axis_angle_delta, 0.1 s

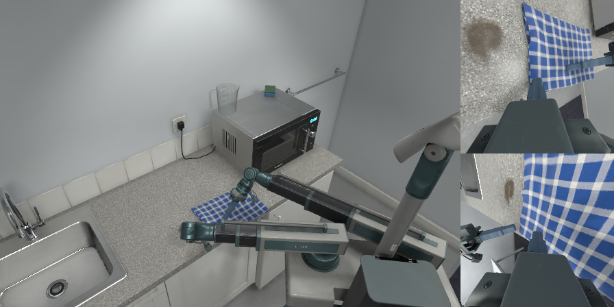R 257 576 955, -49 46 -74, 52 -53 -67, 0. L 167 641 949, 61 -19 -77, 51 -65 57, 0. Camera -704 448 2107, 78 9 -62, 12 -99 0

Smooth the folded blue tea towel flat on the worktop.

right position: 0.0 0.0 0.0; rotation: 0.78 0.60 -0.15 0.1
left position: -0.2 -0.2 -0.3; rotation: 0.23 0.97 0.00 0.5
